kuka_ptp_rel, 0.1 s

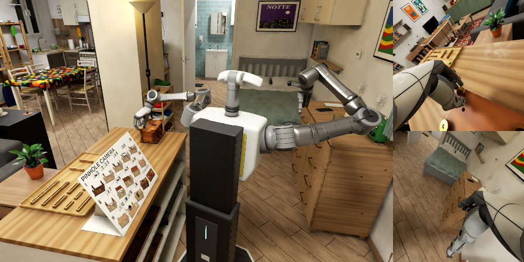R joints 75 71 -31 112 -103 101 -128, 546 -238 327, 0 0 -100, 100 0 0, 104, tips 9 -10 133, 25 112 135, 7 113 135, -11 113 131. L joints 85 31 114 97 -120 -62 59, 221 712 119, 1 1 -100, 95 -33 1, 28, tips 15 -28 134, 26 -73 136, 7 -72 136, -11 -43 71. Torso joints 707. Base. Camera -930 -368 808, 79 44 -42, 49 -87 0

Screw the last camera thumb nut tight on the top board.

L: PTP_REL {A1 0.19, A2 0.06, A3 0.25, A4 -0.01, A5 -0.26, A6 0.24, A7 0.20}
L: GRIP(27.9)
